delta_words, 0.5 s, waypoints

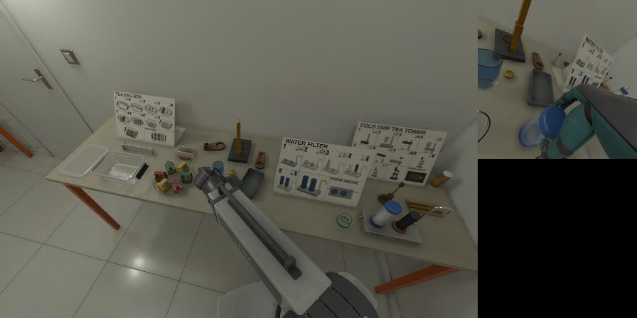R -33 774 498, 0 100 0, 85 0 53, 67, tips 15 7 122, 24 88 123, 6 89 123, -8 31 77, -18 32 70. Base. Head -2 48. Camera 914, 0 74 67, 100 0 0

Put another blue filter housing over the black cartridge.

R close 27t500511499i499490500m500488499r500499498l501500498 B500500500
